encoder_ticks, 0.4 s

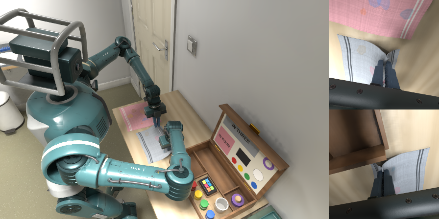R joints 83 25 -104 101 -96 63 -20, 411 -21 52, -2 21 -98, -99 -12 0, 2. L joints 97 46 -123 116 -95 51 -14, 390 152 52, 3 -21 -98, 99 12 0, 7. Torso joints 405. Base. Camera 212 -627 944, 20 69 -70, 96 -27 0
2992,2332,861,3196,958,2764,1819,2,3148,2568,649,3366,962,2627,1889,7,405,0,0,2048

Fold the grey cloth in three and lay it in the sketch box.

3103,2341,934,3187,1074,2855,1763,3,3261,2597,740,3375,1090,2754,1855,5,406,0,0,2048
